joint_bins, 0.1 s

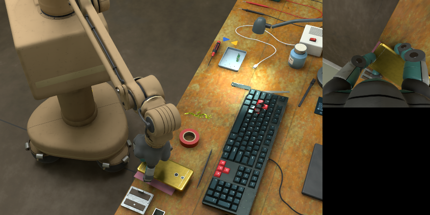R joints 80 79 110 -8 102 -32, 122 -722 44, -17 19 -97, 63 -74 -25, 59, tips 0 -12 119, 46 27 122, -47 27 122. Torso joints 59. Camera -65 -1401 1080, 21 62 -75, 94 -35 -2

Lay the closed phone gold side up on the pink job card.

129 130 127 128 128 127 84 128 128 128 128 128 128 128 128 128 128
